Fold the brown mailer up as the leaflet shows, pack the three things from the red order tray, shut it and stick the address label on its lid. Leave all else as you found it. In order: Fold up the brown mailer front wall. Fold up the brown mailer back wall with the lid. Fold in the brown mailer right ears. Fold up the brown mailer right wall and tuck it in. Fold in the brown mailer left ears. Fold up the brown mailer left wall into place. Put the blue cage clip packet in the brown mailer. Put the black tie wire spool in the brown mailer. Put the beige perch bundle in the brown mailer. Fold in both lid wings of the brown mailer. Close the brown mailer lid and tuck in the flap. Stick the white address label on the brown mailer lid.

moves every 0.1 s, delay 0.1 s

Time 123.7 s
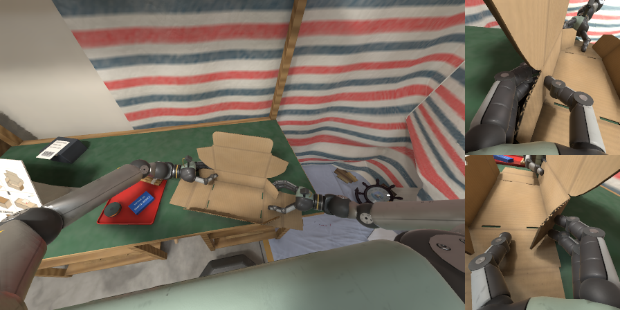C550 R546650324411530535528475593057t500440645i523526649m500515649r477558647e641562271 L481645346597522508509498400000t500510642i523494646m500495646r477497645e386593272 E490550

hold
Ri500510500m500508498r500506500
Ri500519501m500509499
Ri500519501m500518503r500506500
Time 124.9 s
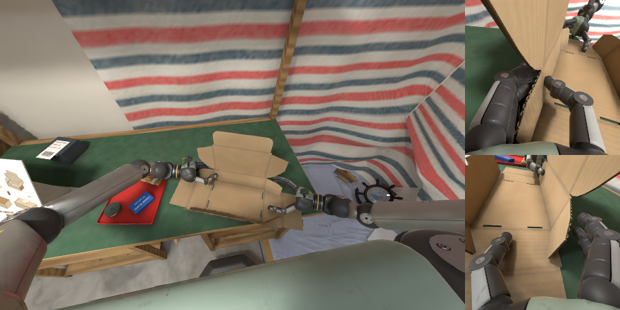C550 R546650324411531534527475593103t500441645i523564649m500561649r477568647e642562271 L481645346597522508509498400000t500510642i523494646m500495646r477497645e386593272 E490550

hold
R501497500t500494500i500500498m500499499r500498500
R504494499499499500500t500489500i500503498m500502500r500501500
R510492497496498502500t500486500i500507498m500506500r500505500
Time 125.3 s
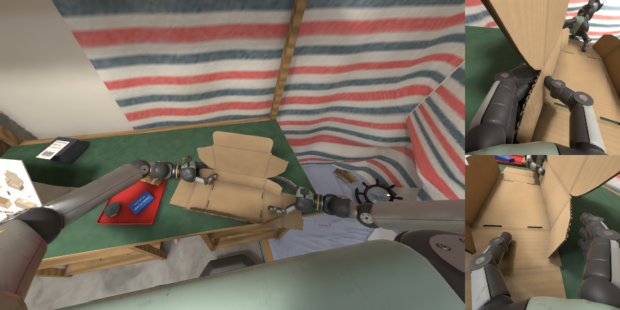C550 R546649324411531534527475593110t500438645i523565648m500566647r477567647e642560270 L481645346597522508509498400000t500510642i523494646m500495646r477497645e386593272 E490550

R516492494492497502500t500491500i500508499r500506500
R520494491491496502500t500494500 Li500522487
R519495488491496503500m500501500
R514496485492496503500
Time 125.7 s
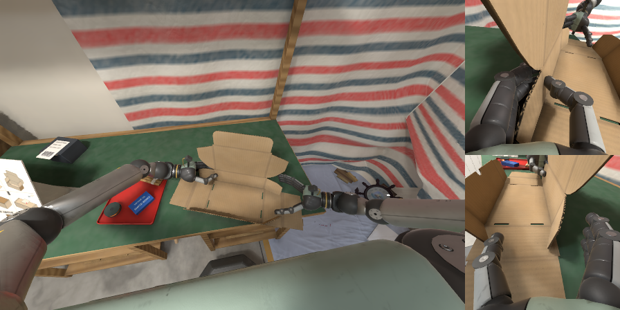C550 R554647321409531526523487596126t500426645i523573647m500573647r477573647e644556265 L481645346597522508509498400000t500510642i523494646m500495646r477497645e386593272 E490550

R509497483493497502500
R503499482494497501500
R498500482495498501500
R493500485497498501500
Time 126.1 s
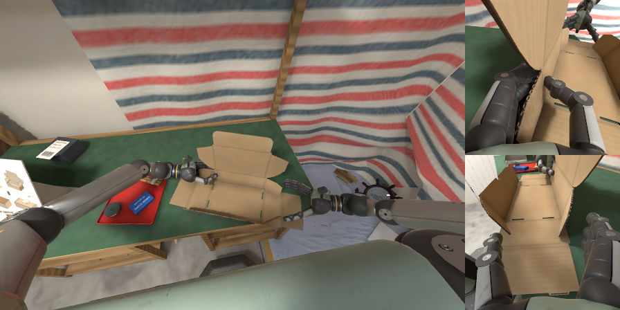C550 R557646314407531519519497598126t500425645i523574647m500573647r477573647e644554262 L481645346597522508509498400000t500510642i523494646m500495646r477497645e386593272 E490550

R490500488498499501500
R488500494
R488500499
R491500500
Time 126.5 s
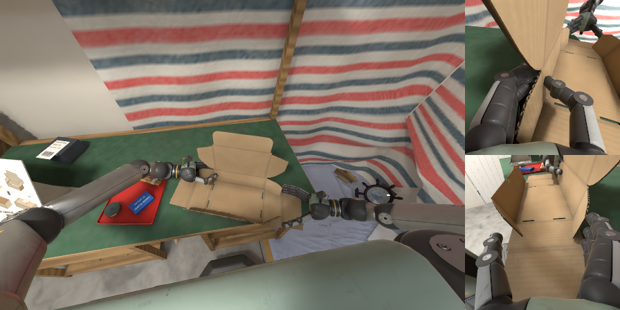C550 R553646310406531518519500598126t500425645i523574647m500573647r477573647e644555263 L481645346597522508509498400000t500510642i523494646m500495646r477497645e386593272 E490550

hold
Ri500499500
hold
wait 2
R493500501t500503500i500496500m500497500r500497500
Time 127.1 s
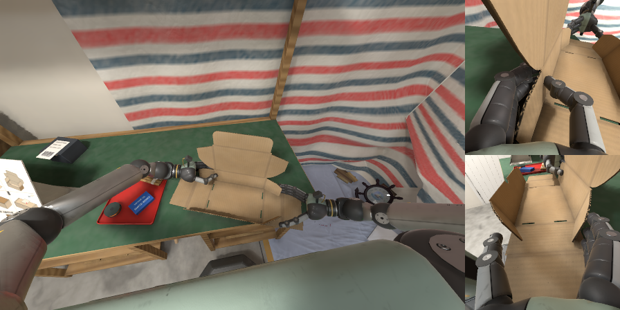C550 R551646310406531518518500598126t500425645i523573646m500573647r477573647e644555264 L481645346597522508509498400000t500510642i523494646m500495646r477497645e386593272 E490550

R487500502t500507500i500493500m500493500r500493500
R484500502t500509500i500496501m500491500r500491500
R484500502t500510499i500502500m500490499r500490499
R485500502t500509499m500490499r500490499
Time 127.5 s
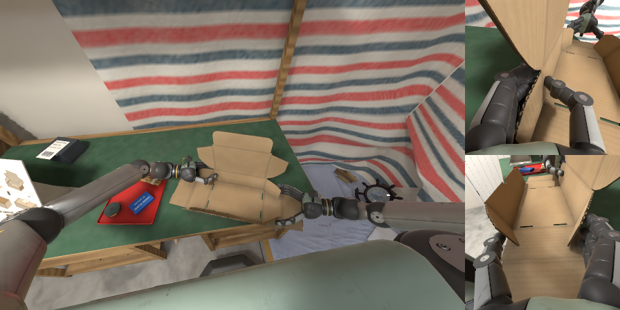C550 R547647311406531518519500598117t500431646i523569646m500566647r477566647e643557266 L481645346597522508509498400000t500510642i523494646m500495646r477497645e386593272 E490550

R487499501t500503500i500499500m500494500r500494500
R488499501t500500502i500495501m500500501r500501501
R489499501
R488500501t500504501i500493501m500498501r500499500
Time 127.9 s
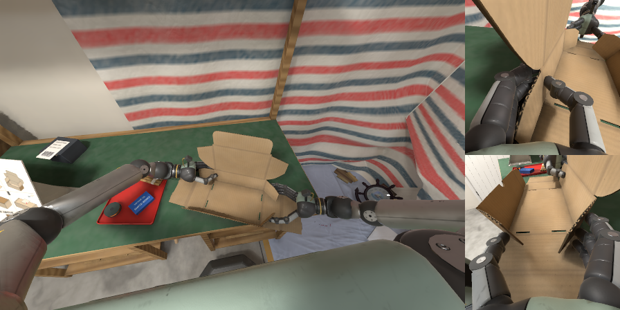C550 R541647312406531518519500598107t500435646i523569647m500560647r477559647e642560269 L481645346597522508509498400000t500510642i523494646m500495646r477497645e386593272 E490550

R488500501i500495500m500496500 Lt500480490
R488499501t500505500
R489498500i500495501m500497500r500499500
R492499500t500503500r500498500
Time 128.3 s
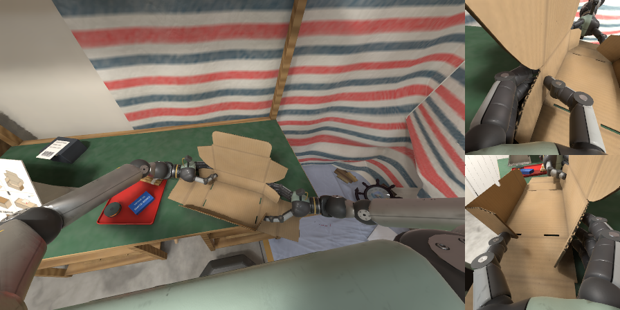C550 R537647313406531518519500598101t500439646i523565646m500558647r477557647e641561271 L481645346597522508508498400000t500510642i523494646m500495646r477496645e386593272 E490550

Rt500503500m500497500
R499499499t500504500i500496500m500496500r500497500
Rt500505500i500495500m500496500r500497500
R500499499t500505500
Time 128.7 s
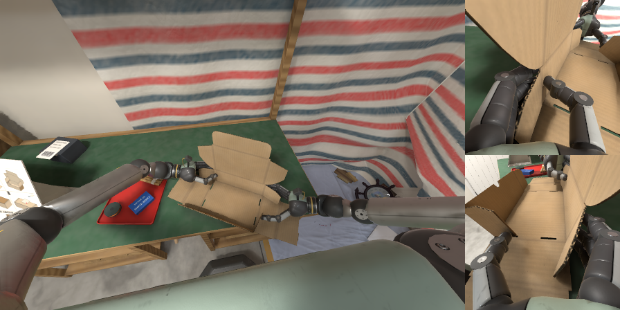C550 R536647313406531518519500598097t500441646i523562647m500556647r477555647e641562272 L481645346597522508508498400000t500510642i523494646m500495646r477496645e386593272 E490550

R504498497t500499501i500500501m500502501r500503501 L500500499
R508497494500501500500t500492501i500506501m500511501r500511501
R512497491500503500500t500484499i500511500m500515500r500516500 L500501499
R515497490500503500500i500510499m500511500
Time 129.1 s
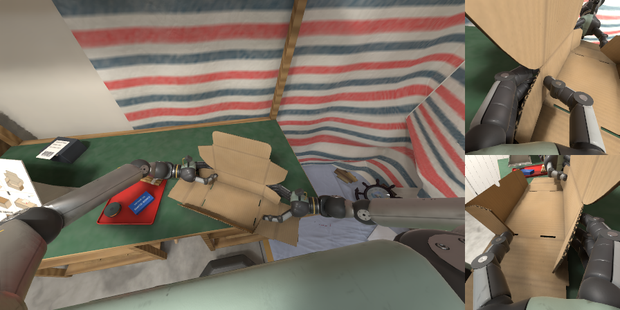C550 R538646311407531518519500598106t500438647i523565648m500562647r477561648e643560269 L481645346597522508508498400000t500510642i523494646m500495646r477496645e386593272 E490550

R516496489500504500500t500489498m500508499r500509499 L499501499
R516496488500504500500t500493498 L499502499r500515492
R516497485500504500500t500497500
R515498483500504500500t500499500
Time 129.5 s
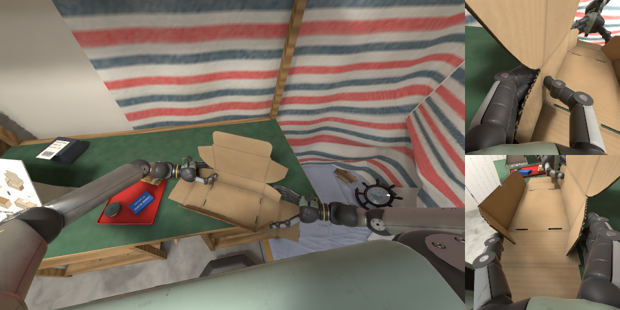C550 R545645307408531524525500597126t500425645i523573647m500572647r477573647e644555263 L481645346597522508508498400000t500510642i523494646m500495646r477496645e386593273 E490550

R511500481500504500500
R506501479501504500500t500501500
R501502478500504500500
R497502479500503500500
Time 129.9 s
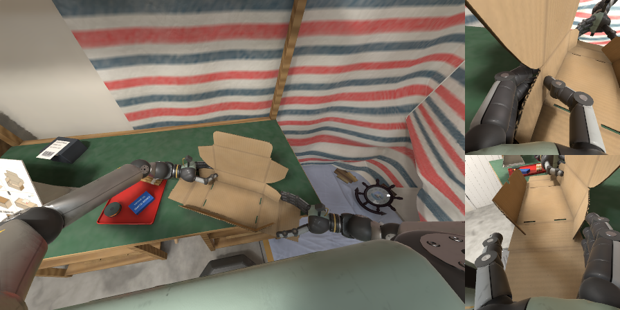C550 R550645299410531530531500595126t500425645i523573647m500572647r477573647e645552259 L481645346597522508508498400000t500510642i523494646m500495646r477496645e386593273 E490550

R495503483
R495505487
R496506492
R498505496
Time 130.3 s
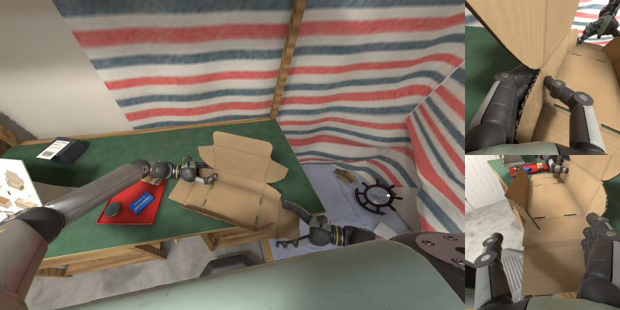C550 R548647293410531531533500594126t500426645i523573647m500572647r477573647e645554260 L481645346597522508509498400000t500510642i523494646m500495646r477496645e386593273 E490550

R499504498
R499504499
R499502499
hold
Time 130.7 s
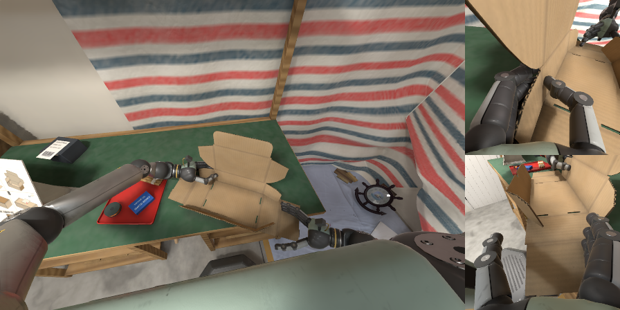C550 R548649292410530531533500594126t500426645i523573647m500572647r477574647e645556262 L481645346597522508509498400000t500510642i523494646m500495646r477496645e386593273 E490550

hold
Rr500499500 Lt500496498i500501500m500501500r500501500
Lt500519502i500501500m500501500r500501500
Lt500528506i500501500m500501500r500501500
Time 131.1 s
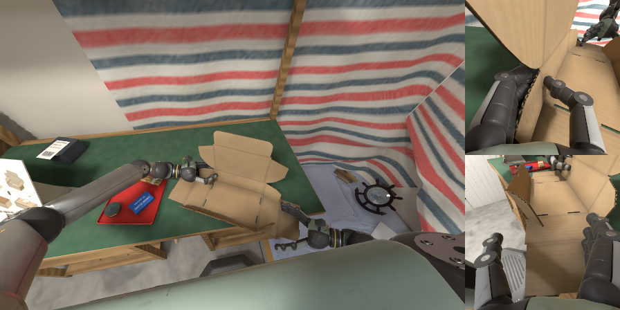C550 R548649292410531532533499594126t500426645i523573647m500572647r477574646e645556262 L481645346597522508509498400000t500512643i523492647m500494647r477496646e386593273 E490550

Lt500528505i500502499
Lt500528502
Lt500524500
Rr500499501 Lt500516501
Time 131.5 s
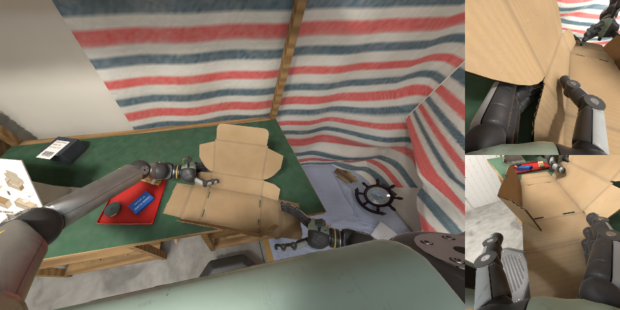C550 R548649292410531531533499594126t500426645i523573647m500572647r477573646e645556261 L481646346597521508509498400031t500544647i523494647m500495646r477497645e386594272 E490550

Lt500510501
Rr500498501 Lt500507501
Lt500508501
Lt500508500
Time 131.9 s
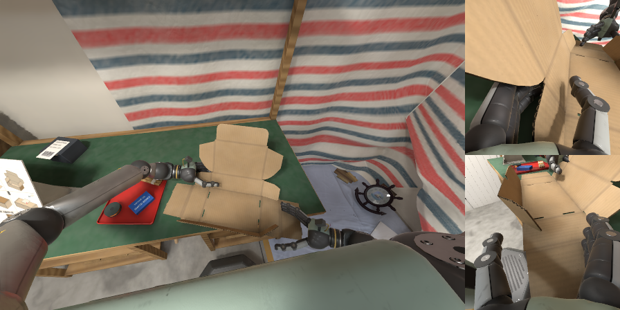C550 R548649292410531531533499594126t500426645i523573647m500572647r477573647e645556261 L481646346597521508509498400043t500556649i523494647m500495646r477497645e386594272 E490550

Rr500498500 Lt500509500
Lt500509499
Lt500509498
L499499499t500509498
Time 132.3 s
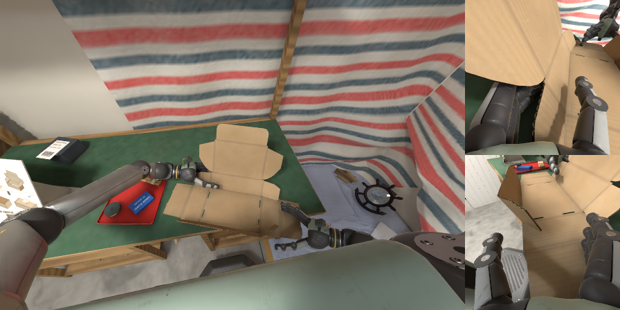C550 R548649292410531531533499594126t500426645i523573647m500572647r477573646e645556261 L481646346597521508509498400054t500567648i523494647m500495646r477497645e386594272 E490550

L498498499t500507498
Rr500498501
hold
hold
L500499499503501501500
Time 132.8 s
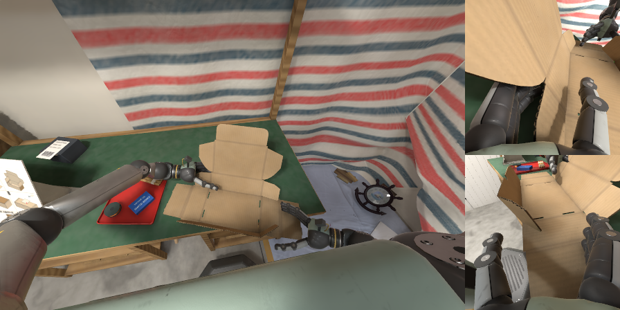C550 R548649292410531531533499594126t500426645i523573647m500572647r477573646e645556261 L481645346597521508509498400060t500573646i523494647m500495646r477497645e386593272 E490550

Rr500498501 L501499499505502502500
L501499500506502502500
L501499500507502502500
Rr500498501 L500499500507502502500
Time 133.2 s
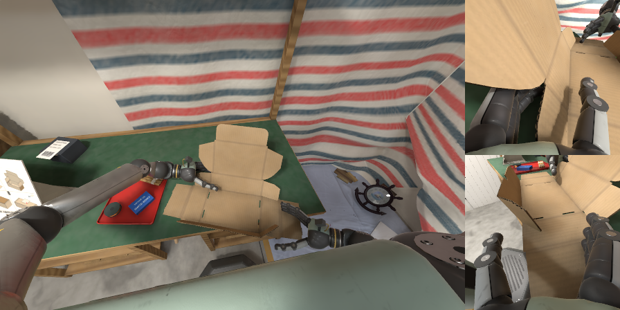C550 R548649292410531531533499594126t500426645i523573647m500572647r477573646e645556261 L481645346597523508506506400060t500573646i523494647m500495646r477497645e386592273 E490550

L500499500506502502500
L500499500506502502500
L500498500507502502500
L500498500507502502500
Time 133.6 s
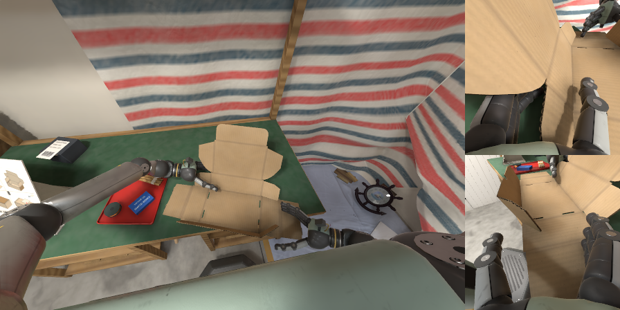C550 R548649292410531532533499594126t500426645i523573647m500572647r477573647e645556261 L481645346596526507503515401060t500573646i523494646m500495646r477497645e385591274 E490550

L500499500506502502500
L501500500506502502500
L501500500506502502500
L501499500506502502500
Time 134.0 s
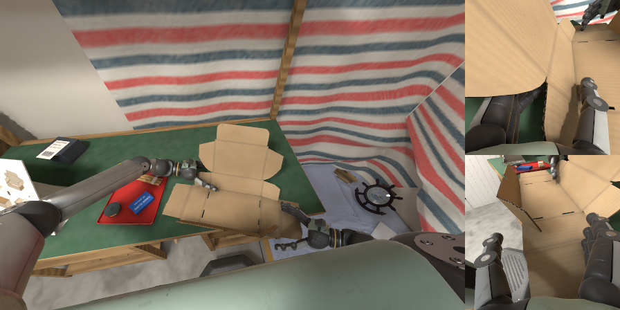C550 R548649292410531532533499594126t500426645i523573647m500572647r477573647e645556261 L482645347596528506499525403060t500573646i523494646m500495646r477497645e386589275 E490550

L501499500507502502500
L501499500507502502500
L500499500506502502500
L500500500504501502500
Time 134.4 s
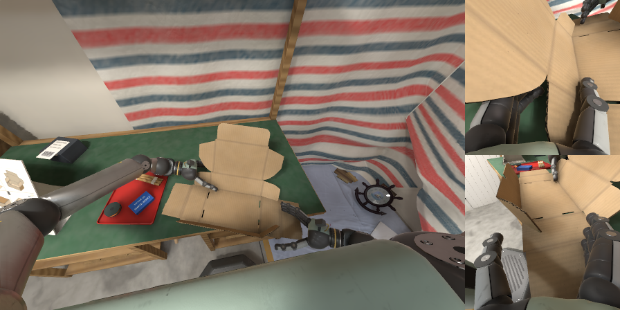C550 R548649292410531532533499594126t500426645i523573647m500572647r477573647e645556261 L482645347595530506496534406060t500573646i523494646m500495646r477497645e385588276 E490550

L500502499t500504499
L500503499t500508497
L500504499t500510495
L500504499t500508495
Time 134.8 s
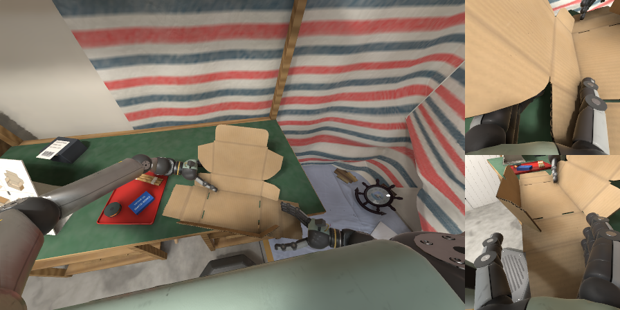C550 R548649292410531532533499594126t500426645i523573647m500572647r477573647e645556261 L482646347595531506495536407064t500577645i523494646m500495646r477497645e386588277 E490550

L500505498t500505496
Lt500504496
hold
hold
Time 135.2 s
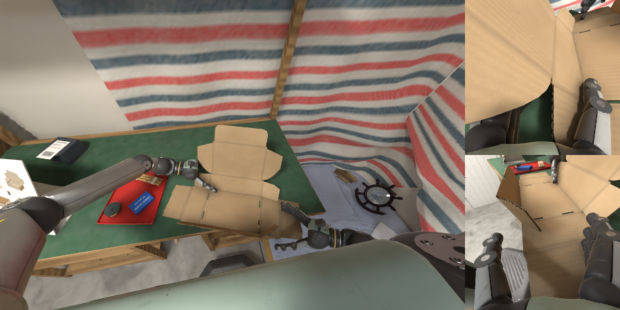C550 R548649292410531531533499594126t500426645i523573647m500572647r477573647e645556262 L482647348595531506495535406064t500577643i523494646m500495646r477497645e386588277 E490550

hold
R499497499
R497494499
R494492499499498500500
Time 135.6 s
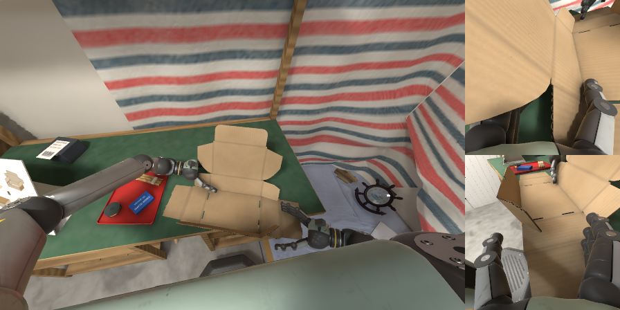C550 R547648292410531531533500594126t500426645i523573647m500572647r477572647e645555261 L482647348595531506495534406065t500578642i523494646m500495646r477497645e386588277 E490550

R490492498500496500500r500501500
R483494499500494500500
R477496499500493500500
R472497499500492500500
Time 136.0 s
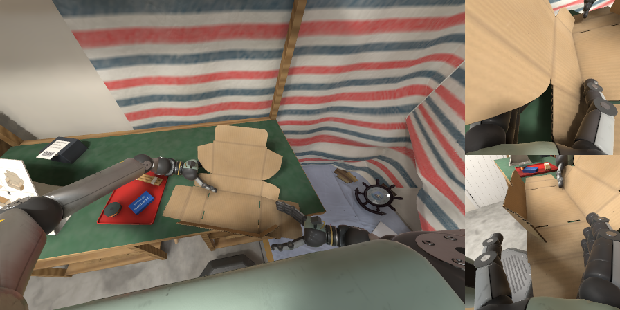C550 R541646291408531524525500597126t500426645i523573647m500572647r477573647e644556262 L482647348595531506495534406065t500577642i523494646m500495646r477497645e386588277 E490550

R470498500500493500500
R472500500500494500500
R474501500500495500500
R480503500500497500500
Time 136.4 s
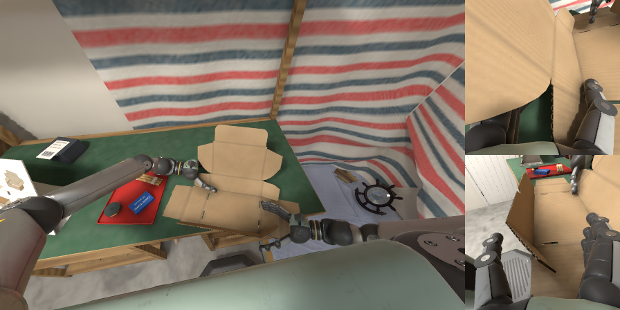C550 R529646291406531515516500599126t500426645i523573647m500572647r477573647e642562268 L482647347595531506495534406065t500578642i523494646m500495646r477497645e386588277 E490550

R484504500
R492505500
R497506500
R500506500
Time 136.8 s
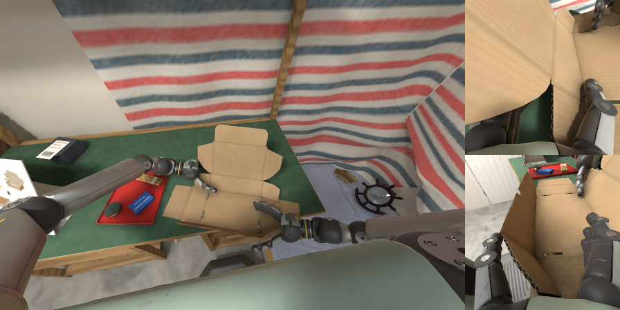C550 R524648292406531514515500599126t500426645i523573647m500572647r477573647e641566272 L482647347595531506495534406065t500578642i523494646m500495646r477497645e386588277 E490550

R500505499
R500504499
Rr500500499
hold
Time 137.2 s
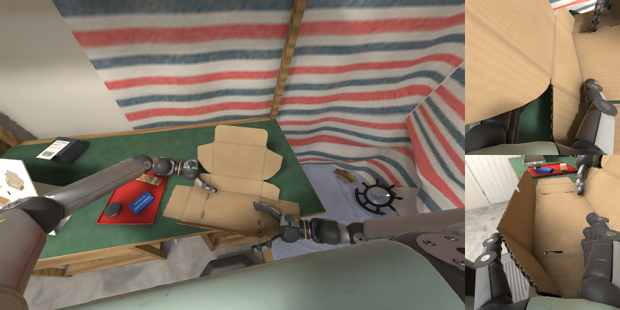C550 R524649292406530515515499599126t500426645i523573647m500572647r477573647e640567273 L482647348595531506495535406064t500577643i523494646m500495646r477497645e386589277 E490550

hold
L498499498
L496495498
L494492497501499500500t500492505
Rr500500501 L493493496501497500500t500493505
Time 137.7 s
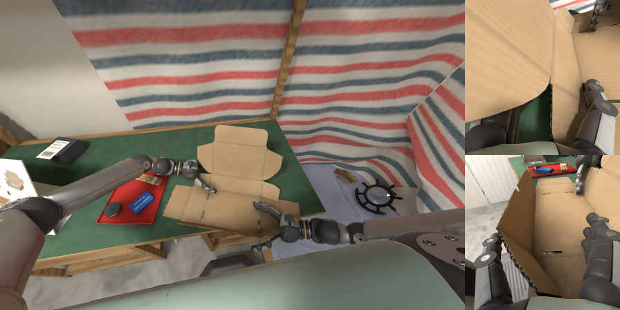C550 R524649292406530515515498599126t500426645i523573647m500572647r477573646e640567272 L481646347595531506495535406068t500581641i523494646m500495646r477497645e385588276 E490550

L491496493501495500500
L490498489500494500500
L491500487499494499500
L493500486499493499500
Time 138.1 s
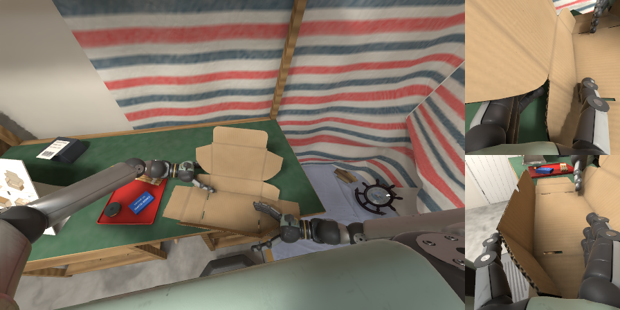C550 R524649292406530515515498599126t500426645i523573647m500572647r477573647e640567272 L478644344594531513502535406061t500574646i523494646m500495646r477497645e379589268 E490550

L496500487500492500500e487501479
L497500486500492500500
L498501486499492500500
L499501487499492500500
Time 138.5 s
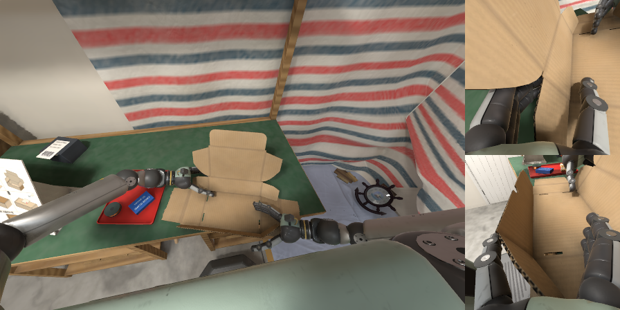C550 R524649292406530515515498599126t500426645i523573647m500572647r477573647e640567272 L476645339592531524512534407060t500573646i523493647m500495646r477497645e374589258 E490550

Rr500500499 L500502488500493499500
L501502490500495499500
L501504494500497500500
L500505497
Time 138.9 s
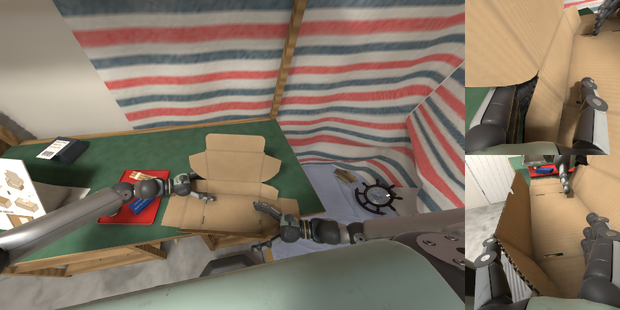C550 R524649292406530515515498599126t500426645i523573647m500572647r477573646e640567273 L476646335590531532521533408060t500573646i523493647m500495646r477497645e372591253 E490550

L500505499
Rr500501500 L500505499
Lt500502499
L500503499t500506497
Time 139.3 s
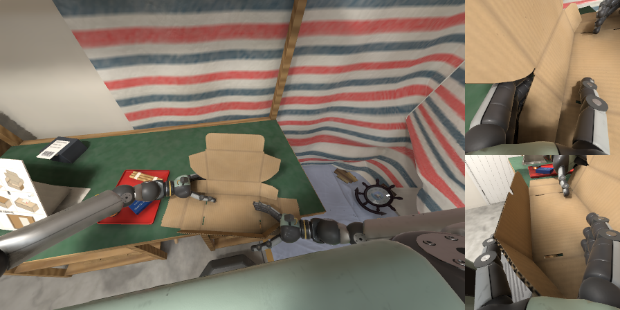C550 R524649292406530515515498599126t500426645i523573647m500572647r477573646e640567273 L476647335590531532522532408060t500573646i523493647m500495646r477497645e373591253 E490550

Lt500510495
Lt500513493
Rr500501500 Lt500515492
Lt500515492
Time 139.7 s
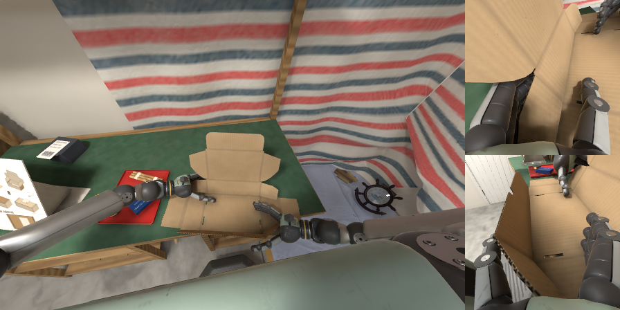C550 R524649292406530515515498599126t500426645i523573647m500572647r477572646e640567273 L476647335590530532522532408064t500577644i523493647m500495646r477497645e373591253 E490550

L500504497
L500506497
hold
Lt500486505
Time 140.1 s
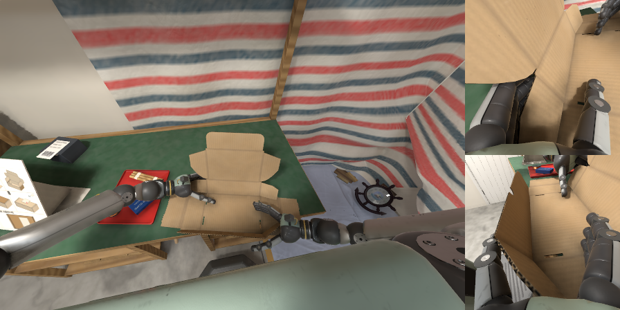C550 R524649292406530515515498599126t500426645i523573647m500572647r477573647e640567273 L476647335590530532523531408069t500582642i523494647m500495646r477497645e373592253 E490550

Lt500482506
Rr500502500 Lt500481506
Lt500481505
Rr500501500 Lt500490503i500506496
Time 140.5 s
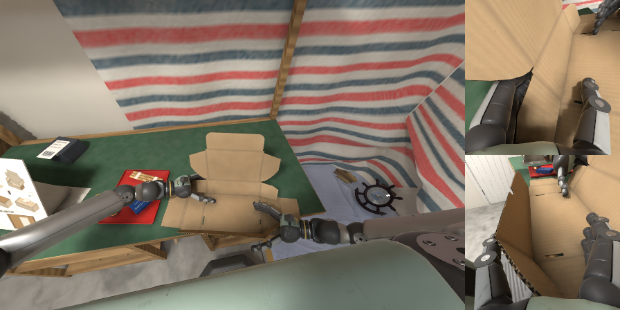C550 R524649292406530515515498599126t500426645i523573647m500572647r477573647e640567273 L476648335590531531522530407057t500570647i523492647m500495646r477497645e373592254 E490550

Lt500501501i500512494
Lt500503500
Lt500506499
Lt500513496
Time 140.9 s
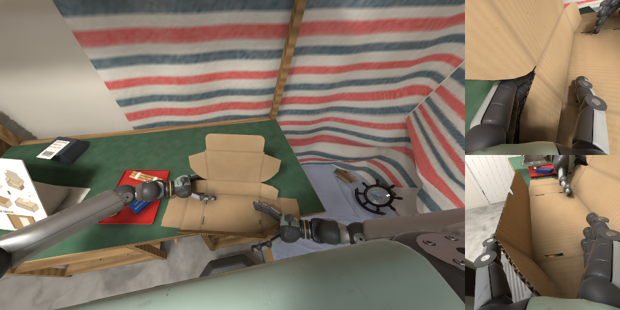C550 R524649292406530515515498599126t500426645i523573647m500572647r477573647e640567273 L476648335590531532522531408052t500565649i523499644m500495646r477497645e373592253 E490550

Rr500502499 L500503498t500517493
Lt500524488
hold
Rr500502499 Lt500503498
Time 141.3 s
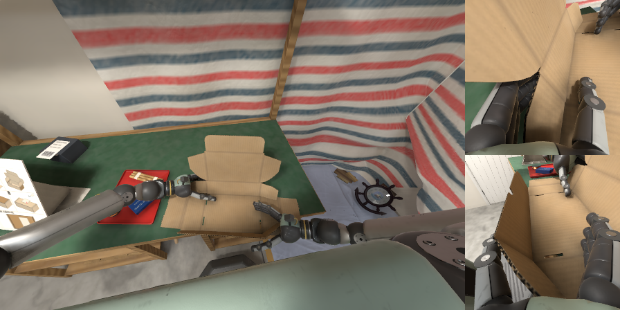C550 R524649292406530515515498599126t500426645i523573647m500572647r477573647e640567273 L476647335590530532522532408062t500575645i523502642m500495646r477497645e373592253 E490550

Lt500500499
Lt500498500
Rr500502499 Lt500501499
Lt500504499
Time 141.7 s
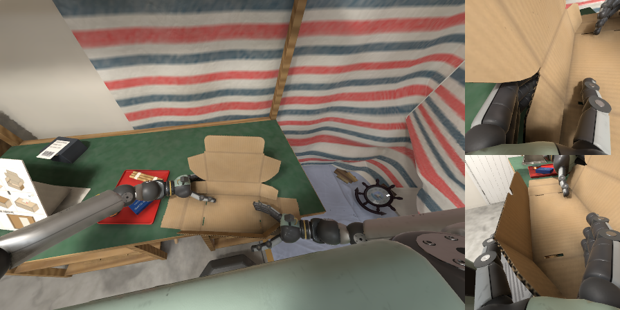C550 R524649292406530515515498599126t500426645i523573647m500572647r477573647e640567273 L476647335590530532522531408062t500575645i523501643m500495646r477497645e373592253 E490550

Rt500499500i500501500m500502500r500503499
Rt500495498i500505498m500505498r500507497 L499507498501500503500
Rt500492496i500508496m500508496r500512494 L499509498501500504500
R501500500t500490494i500510494m500510494r500516490 Lt500498500
